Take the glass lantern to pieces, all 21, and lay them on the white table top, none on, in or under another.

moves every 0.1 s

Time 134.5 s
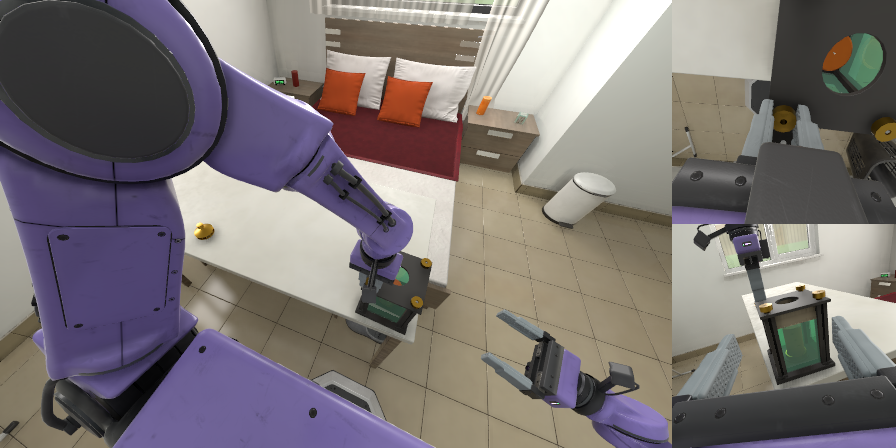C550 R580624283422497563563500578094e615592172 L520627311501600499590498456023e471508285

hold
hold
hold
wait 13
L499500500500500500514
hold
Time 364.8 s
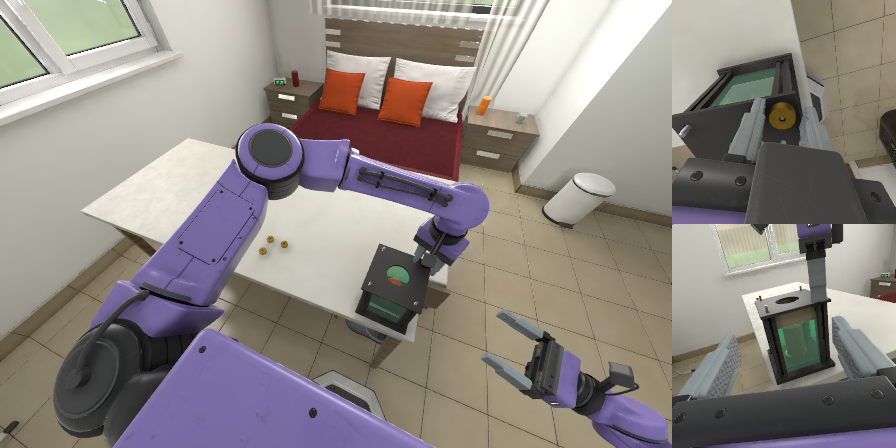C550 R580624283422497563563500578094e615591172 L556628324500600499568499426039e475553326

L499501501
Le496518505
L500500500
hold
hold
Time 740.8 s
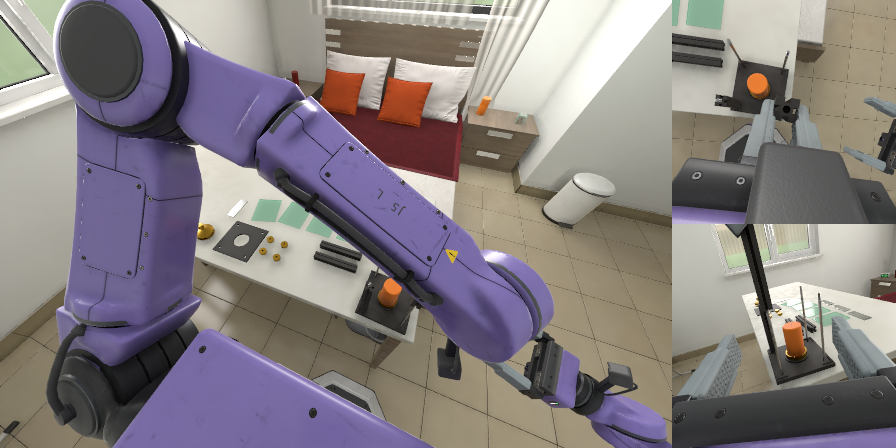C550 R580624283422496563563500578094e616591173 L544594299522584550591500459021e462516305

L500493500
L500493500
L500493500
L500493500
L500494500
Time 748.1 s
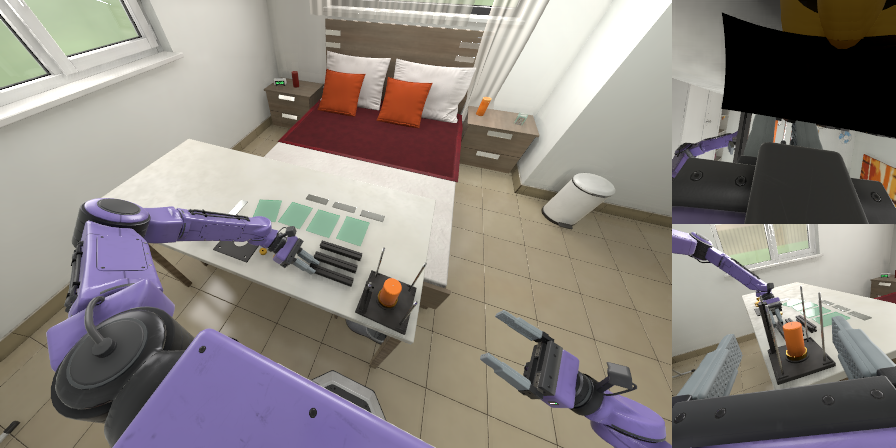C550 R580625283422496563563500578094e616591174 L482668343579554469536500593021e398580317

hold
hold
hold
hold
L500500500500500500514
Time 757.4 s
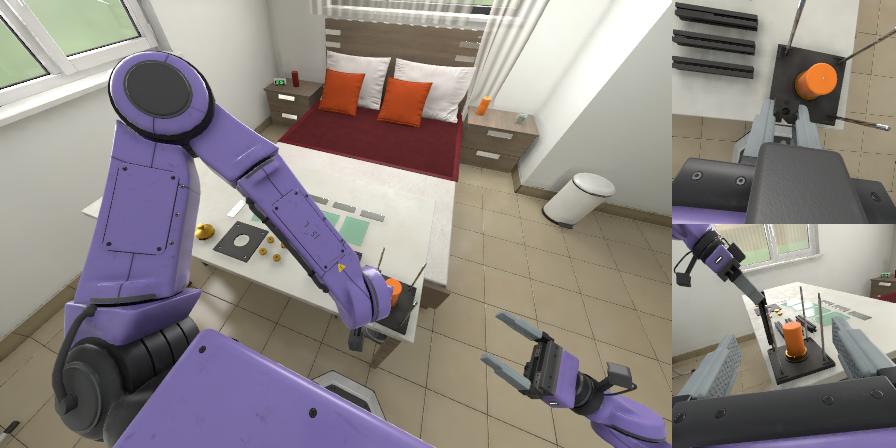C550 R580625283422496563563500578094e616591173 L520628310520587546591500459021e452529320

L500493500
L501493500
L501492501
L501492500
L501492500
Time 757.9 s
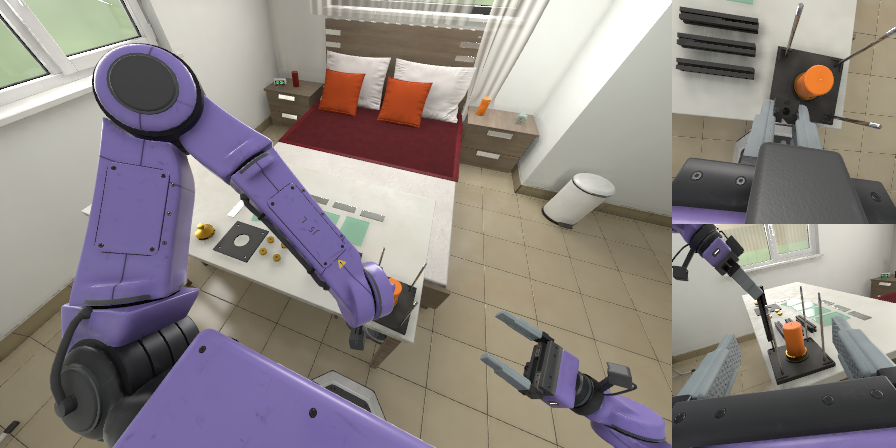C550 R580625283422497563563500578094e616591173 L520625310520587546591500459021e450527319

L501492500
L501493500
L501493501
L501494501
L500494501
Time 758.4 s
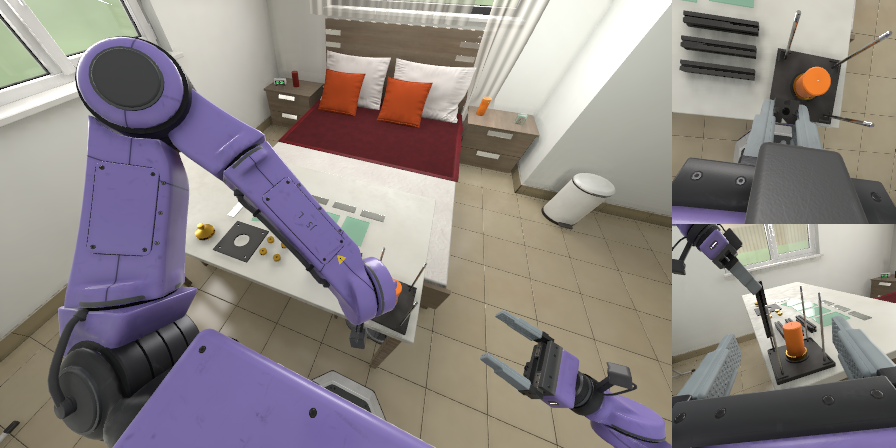C550 R580625283422497563563500578094e616591173 L520622310520587546591500459021e449526318

L500500500500500500500
hold
L501502500
hold
hold
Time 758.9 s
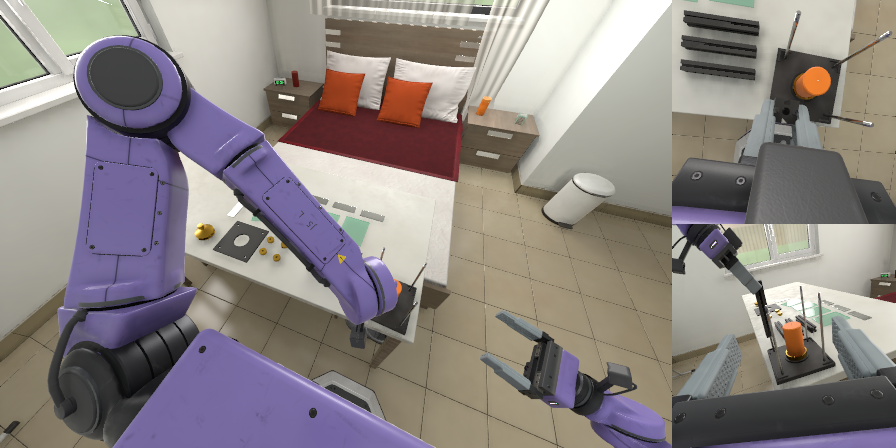C550 R580625283422497563563500578094e616591173 L520622310520587545591501459021e449526318

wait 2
L500498500
L500497500
L500495500501500499500
L499494500
L499494499
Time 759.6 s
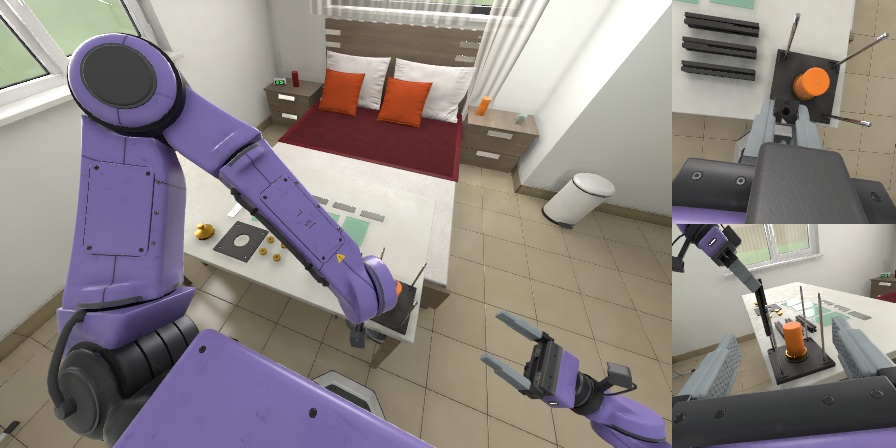C550 R580625283422496563563500578094e616591173 L520621310520587546591500459021e448525317

L500494500
L500494500
L500492500
L500492500
L500492500
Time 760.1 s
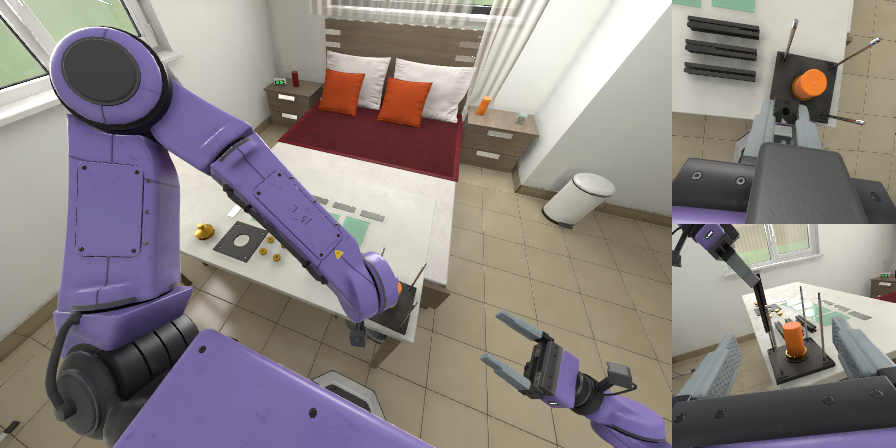C550 R580625283422496563563500578094e616591173 L520618310520586546591500459021e446524316

L500493500
L500493500
L499493500
L499493500
L499493500
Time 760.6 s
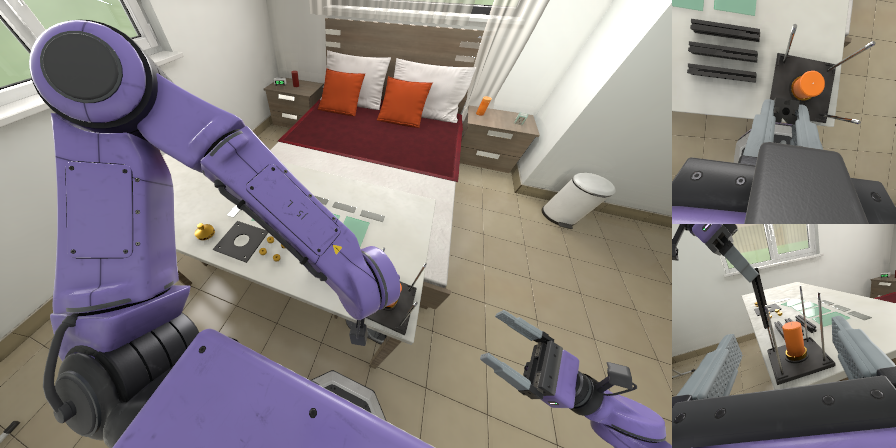C550 R580625283422496563563500578094e616591173 L520615310520586546591500459021e444522315

L500493500
L500493500
L500493500e495501501
L499493500e494501501
L499493500
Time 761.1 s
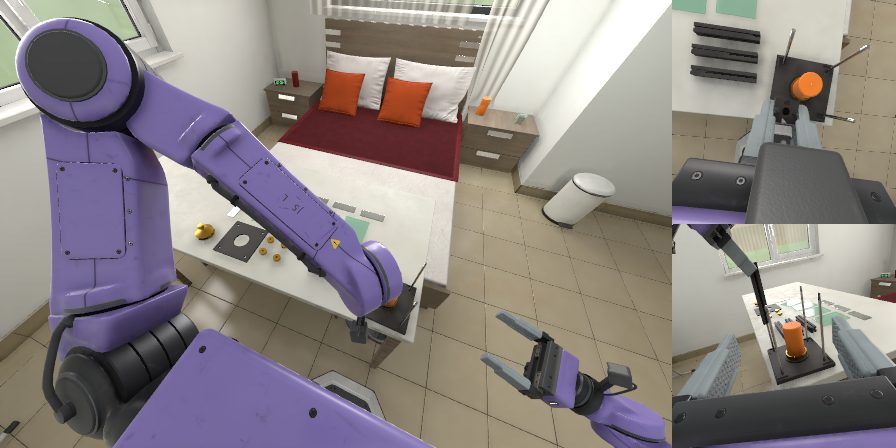C550 R580625283422496563563500578094e616591173 L520612310520586546591500459021e442522315

L499493500
L499492500
L499492500
L500493501
L500494501
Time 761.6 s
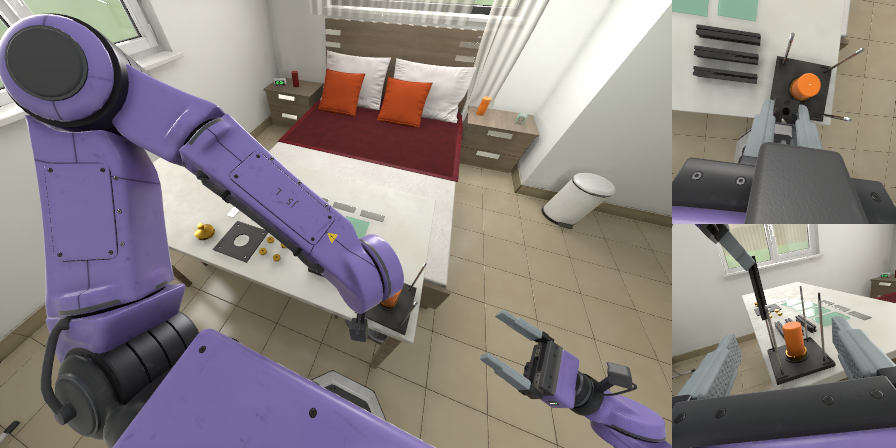C550 R580625283422496563563500578094e616591173 L520608310521586546591500459021e440521314

L499494500
L499494500
L499494500
hold
L499497500
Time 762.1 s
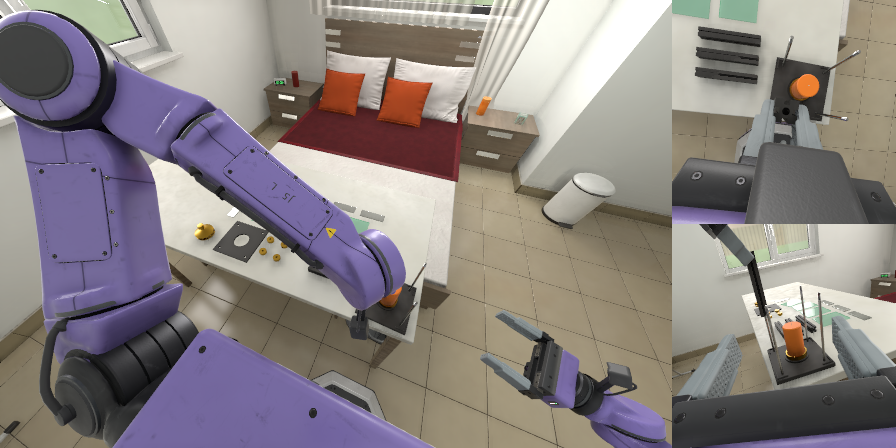C550 R580625283422496563563500578094e616591173 L519606310521586546591500459021e438521313

hold
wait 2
L500499500
L500497500
L500495500
L500494500
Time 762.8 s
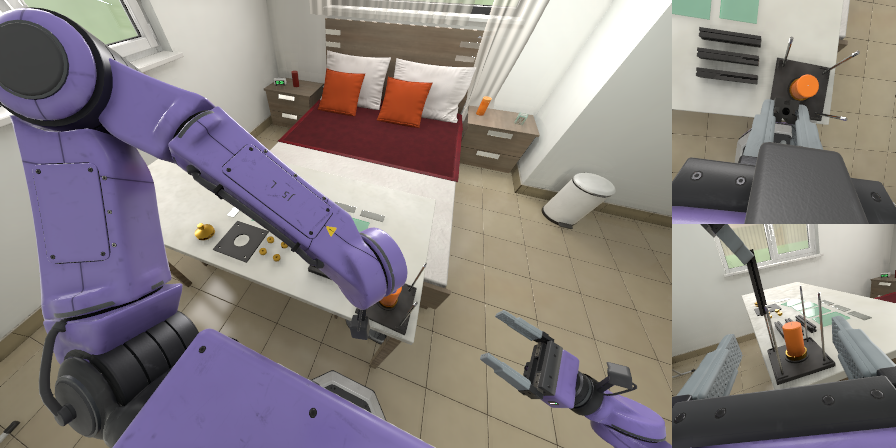C550 R580625283422496563563500578094e616591173 L520605310520586546591500459021e438520312

L499493501
L499493500
L499493500
L499493500
L499493501
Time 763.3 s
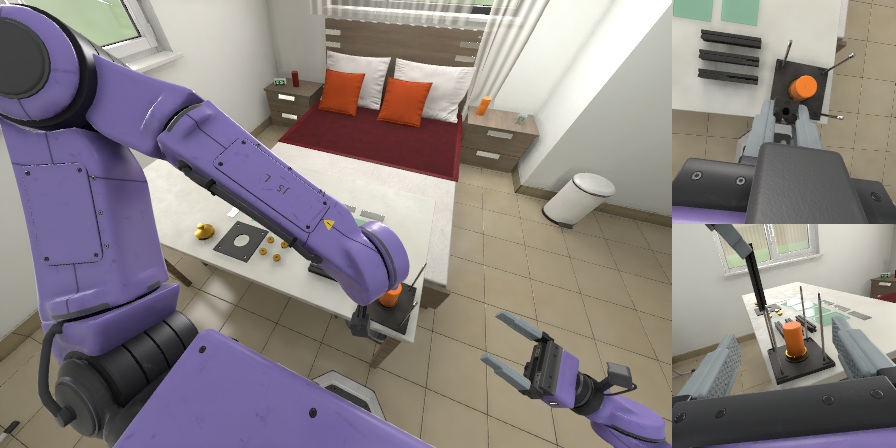C550 R580625283422496563563500578094e616591173 L519602310521586546591500459021e436520311

L499494501
L499494500
L500493500e498501500
L500492500e498500500
L500492500
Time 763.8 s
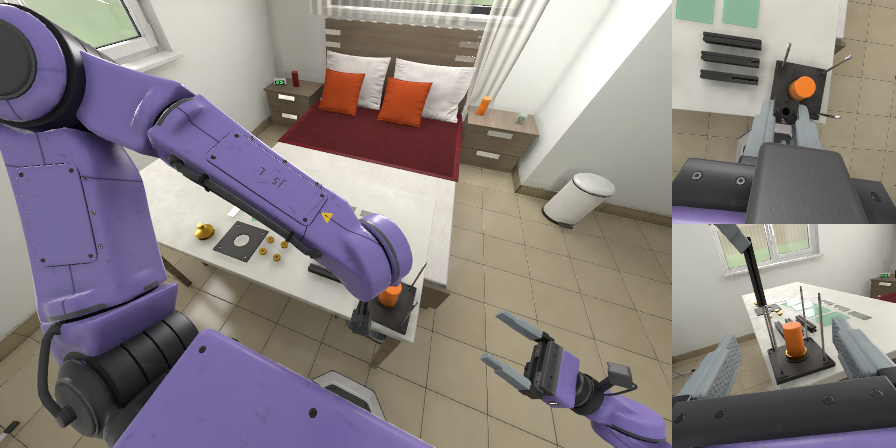C550 R580625283422497563563500578094e616591173 L520599310521586546591500459021e435519311

L500493500
L499493499
L499493499
L499493499
L499493499
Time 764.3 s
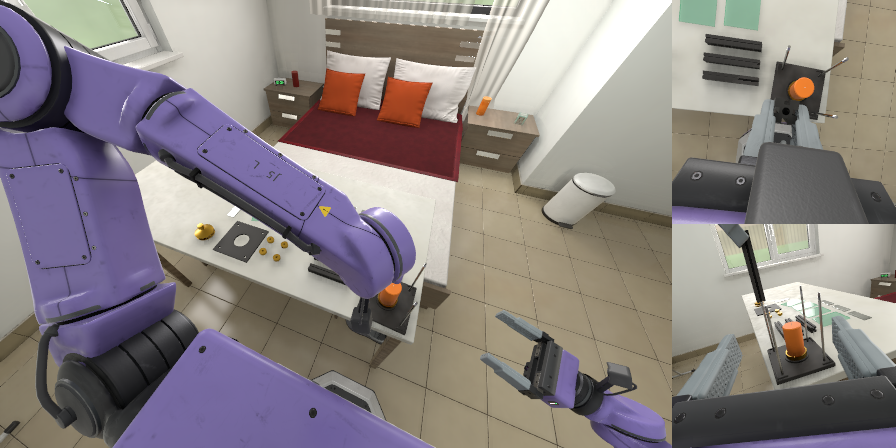C550 R580625283422496563563500578094e616591173 L519596310521586546591500459021e434519310

L499493499
L499494500
L500494500
L501493499
L501492499
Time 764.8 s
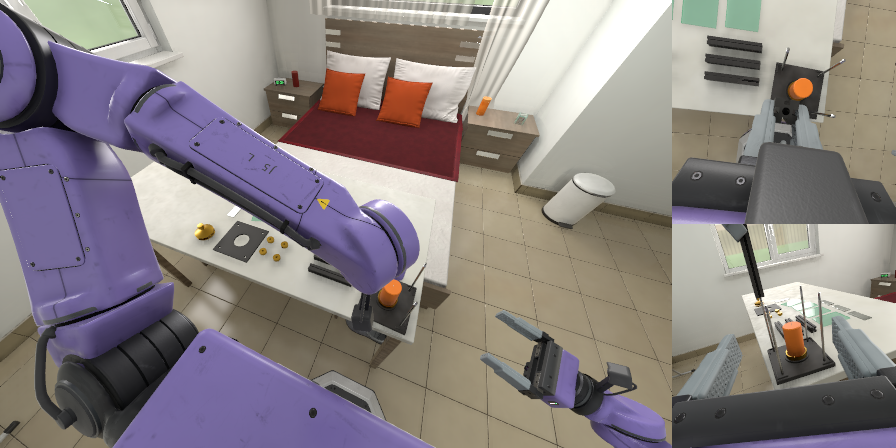C550 R580625283422497563563500578094e616591173 L520593310520586546591500459021e433518309

L500493499
L500494500
hold
hold
hold
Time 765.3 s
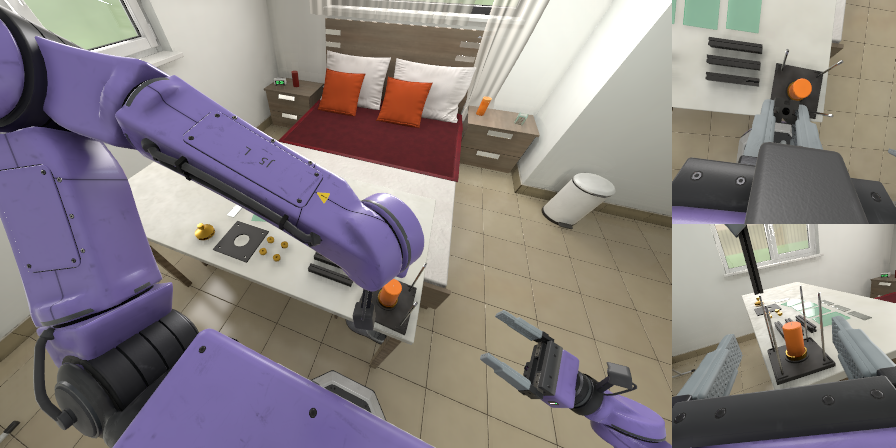C550 R580625283422497563563500578094e616591173 L520591310520586546591500459021e432517308

L500493500
L499487502499500500500
L492485511495497498500e480509504
L484488521491493496500e469519509
L477496533487490495500e461528513
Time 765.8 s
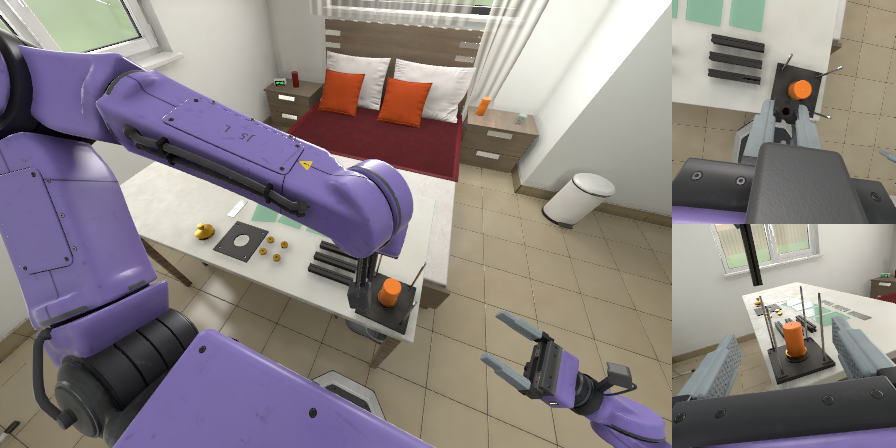C550 R580625283422496563563500578094e616591173 L516587315521589541593495464021e426520310

L474502539486488494500e460532511
L473507538485488494500
L474508534485487494500
L475508532484487494500
L475508532484487494500
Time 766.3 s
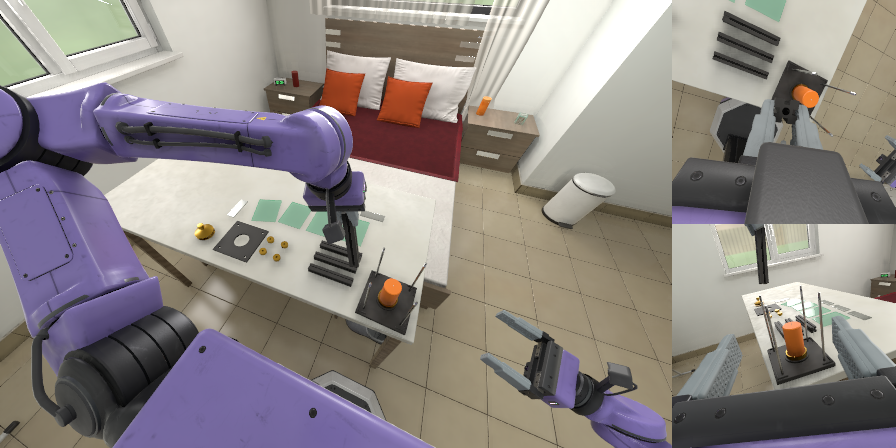C550 R580625283422497563563500578094e616591173 L505590331524595522597479486021e409534313

L475507534484488494500
L475506535485488494500e479527500
L475505535485487494500
L476506534485487494500
L479510527485487494500
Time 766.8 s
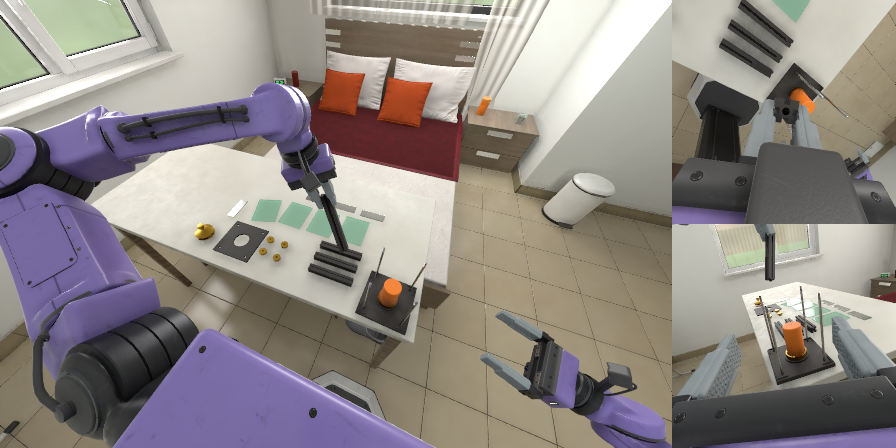C550 R580625283422497563563500578094e616591173 L495592345530595505595470508021e400546312

L482515517485488494500
L485522506484488494500
L487529497484488493500
L489532492484487493500
L490534489484487494500
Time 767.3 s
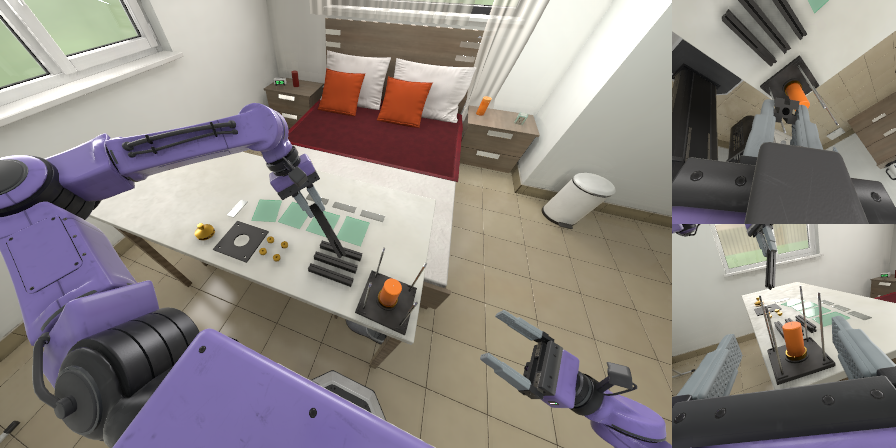C550 R580625283422497563563500578094e616591173 L487604347541590488586465537021e394555310

L491534488484488494500
L492535488484488494500
L493534489484488493500
L493532489484488493500
L492532489484488494500
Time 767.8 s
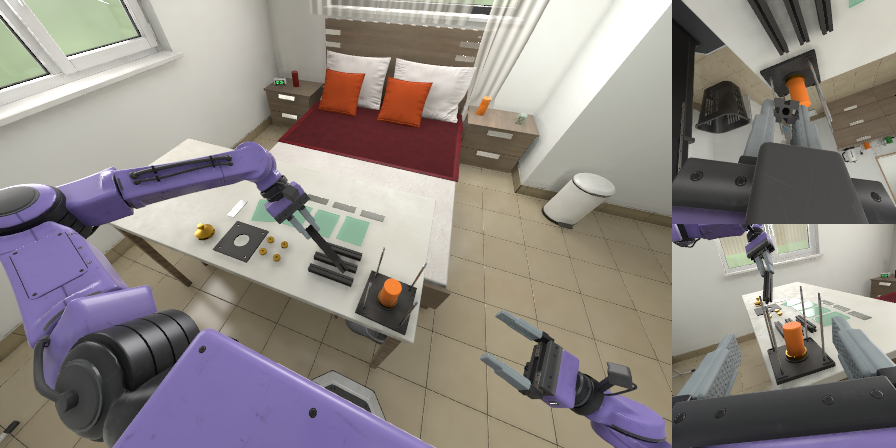C550 R580625283422497563563500578094e616591173 L484619343553582476575469559021e388564306

L492533489484487494500
L491533490484487494500
L491533491485488493500
L491533492484488494500
L492534492484488494500
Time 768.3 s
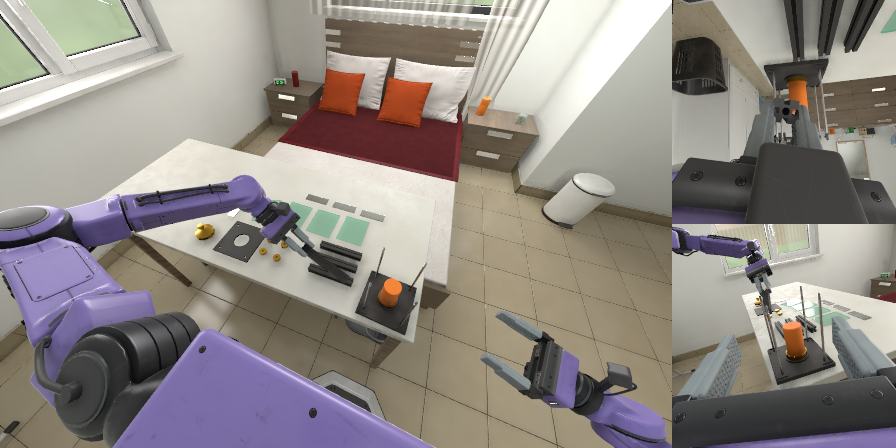C550 R580625283422497563563500578094e616591173 L480635338567567468557481580021e385571302

L492534491484487494500
L491535490485487493500
L491537490485488494500
L492540491486489494500
L496542492489492496500e513506515
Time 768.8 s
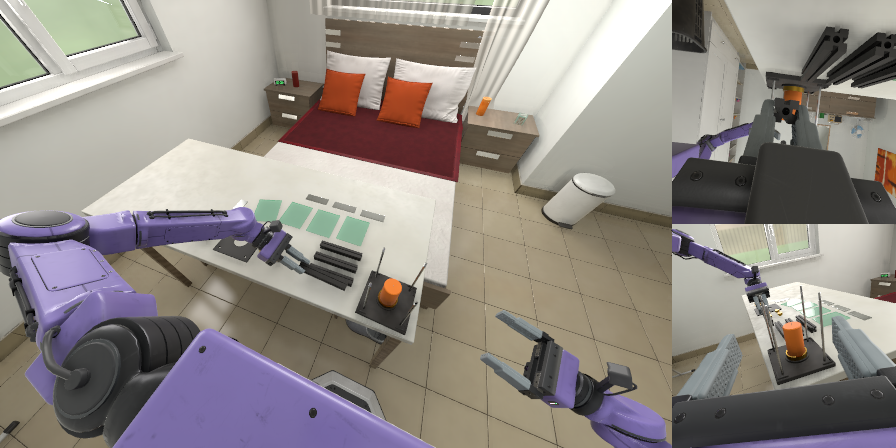C550 R580625283422497563563500578094e616591173 L477652334579552468540497592021e385573303

L500542493493494497500
L503534495
L504524497
L503512499
L501505499
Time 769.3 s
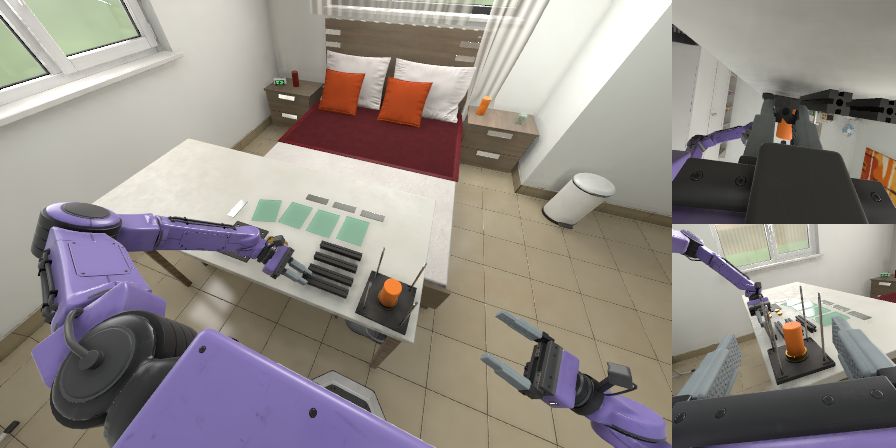C550 R580625283422497563563500578094e616590173 L478664332581550468536500593021e391576310

hold
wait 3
L500500500
L500501500
L500502500
L500502501
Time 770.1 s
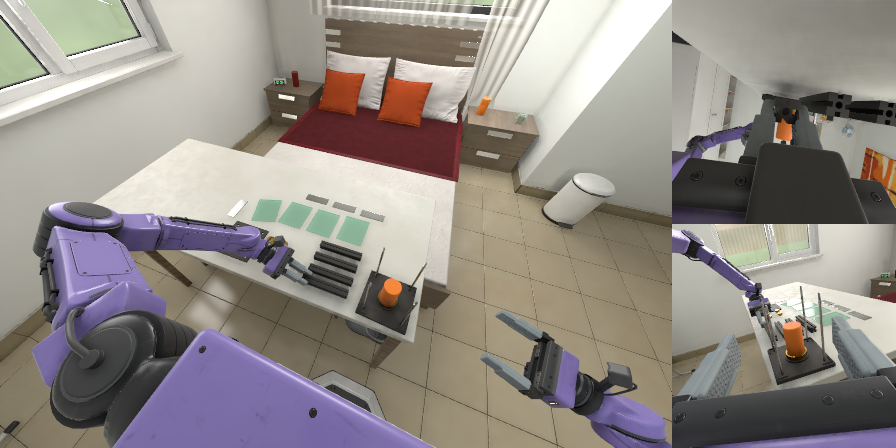C550 R580625283422497563563500578094e616591173 L478665332581550468536500593021e391576310

L500503501
L499503500
L499503500
L499503500
L500503499
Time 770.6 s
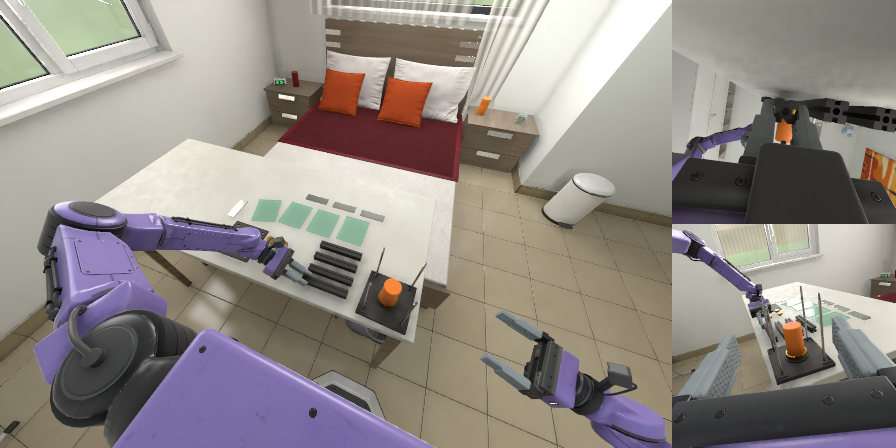C550 R580625283422497563563500578094e616591173 L477667332581550468536500593021e392577311

L500503499
hold
L500501500
L500501500
L500502499
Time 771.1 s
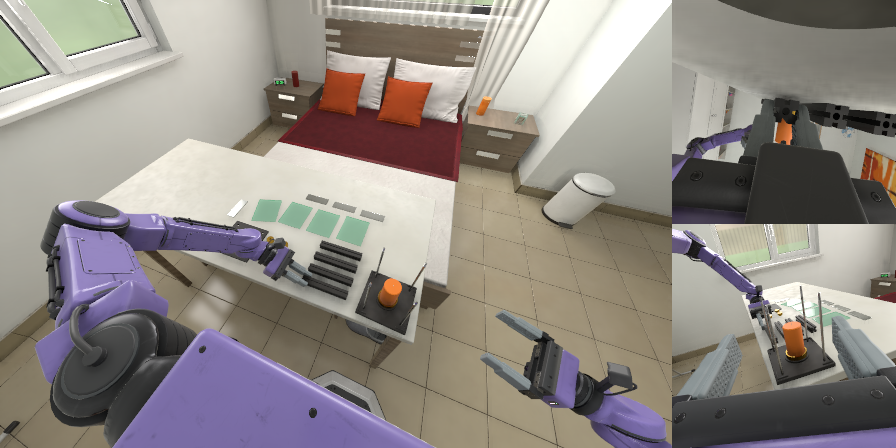C550 R580625283422497563563500578094e616591173 L477668332581550468536500593021e392577312

L500503499
L500503499
L499502499
L500500500
hold
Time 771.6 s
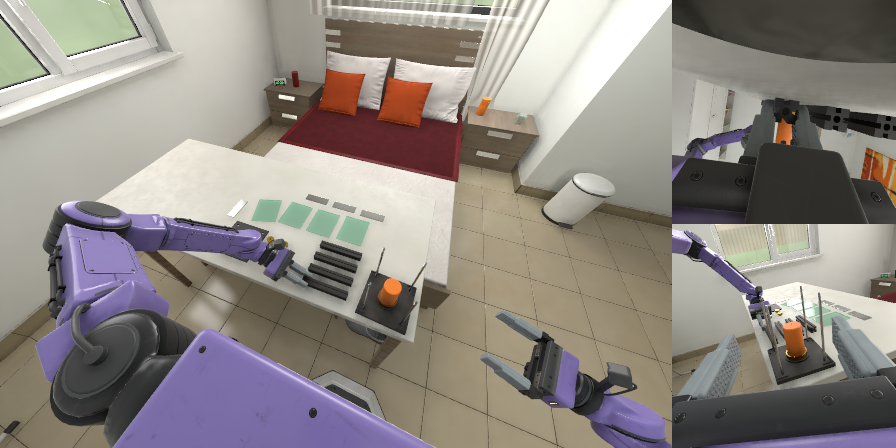C550 R580625283422496563563500578094e616591173 L477668332581550469536500593021e393577312

hold
hold
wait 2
L500500499500500500514
L500500499499500500513
hold
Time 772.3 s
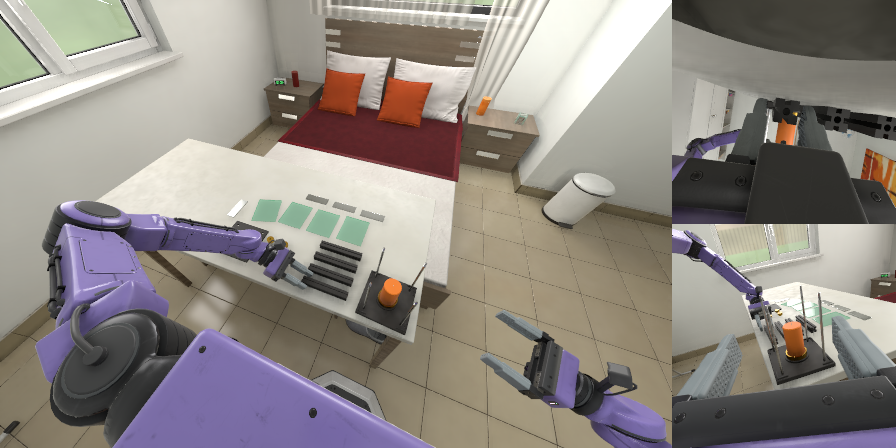C550 R580625283422497563563500578094e616591173 L477668332581550468536500593034e393577312

hold
hold
hold
L500493501
L499484501
L499469501501500500500
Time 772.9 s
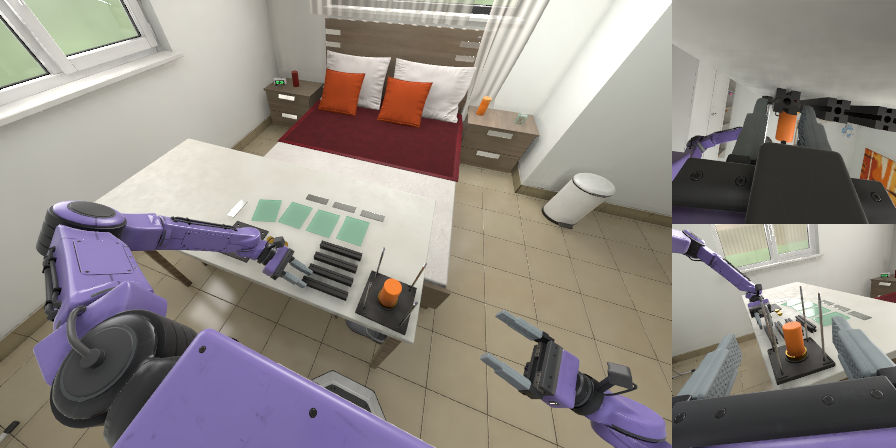C550 R580625283422497563563500578094e616590173 L477665332581550468536501593034e392576311

L501457500502502500504
L507452498505506502500
L513454496508511503504
L517462496510515504500
L519469497512517505504
